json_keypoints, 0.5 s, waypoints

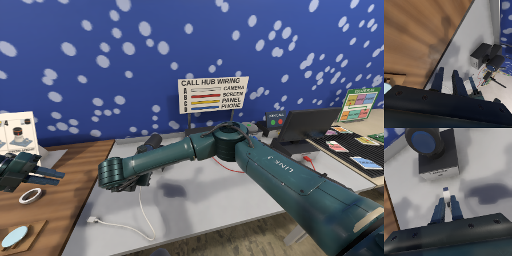R 474 106 75, 55 -10 -83, -32 -94 -10, 15. L 501 394 111, 18 -62 -76, 30 -70 64, 21. Base. Camera 117 -18 507, 83 -17 -53, -20 -98 0
{"right": {"points": [408.4, 117.9, 174.3, 480.0, 122.0, 76.4, 468.8, 89.3, 73.1]}, "left": {"points": [480.2, 468.4, 203.0, 507.5, 379.4, 124.6, 495.2, 408.1, 98.4]}, "base": [0.0, 0.0, 0.000]}

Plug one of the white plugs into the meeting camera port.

{"right": {"points": [456.7, 135.5, 134.7, 524.0, 116.4, 36.7, 515.7, 98.2, 36.6]}, "left": {"points": [480.3, 468.1, 203.2, 507.6, 379.1, 124.8, 495.3, 407.7, 98.6]}, "base": [0.0, -1.0, 0.000]}
